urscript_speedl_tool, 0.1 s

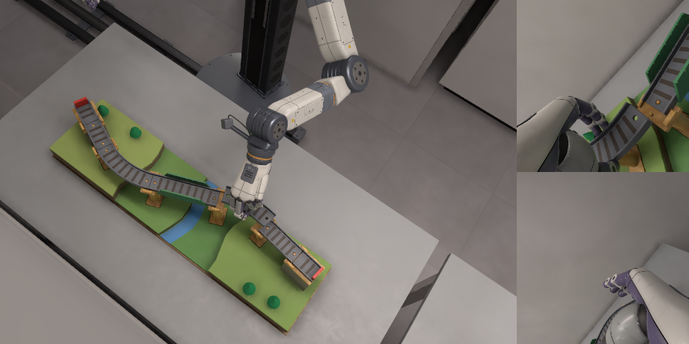R -281 861 848, 40 4 -92, -90 22 -38, 96, tips 15 -12 123, 21 106 124, 4 106 125, -13 107 122, -28 104 102. L 63 1089 405, 20 96 -19, 52 6 85, 39, tips 15 -20 124, 24 -74 125, 7 -74 125, -10 -43 56, -22 -42 51. Base. Camera 2033, 7 91 41, 100 -8 0

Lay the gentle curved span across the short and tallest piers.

speedl(in_tool([0.000, 0.000, 0.000, 0.00, 0.00, 0.00]), a=5) # right
rq_move(0) # right
set_thumb([0.000, 0.000, 0.000]) # right
set_index([0.000, 0.000, 0.000]) # right
set_middle([0.000, 0.000, 0.000]) # right
set_ring([0.000, 0.000, 0.000]) # right
set_little([0.000, 0.000, 0.000]) # right
speedl(in_tool([0.014, -0.008, 0.012, -0.07, -0.03, -0.06]), a=5) # left
rq_move(191) # left
set_thumb([0.000, 0.021, 0.010]) # left
set_index([0.000, 0.000, 0.000]) # left
set_middle([0.000, -0.010, 0.010]) # left
set_ring([0.000, 0.000, 0.000]) # left
set_little([0.000, 0.000, 0.000]) # left
set_base([0.000, 0.000, 0.00])
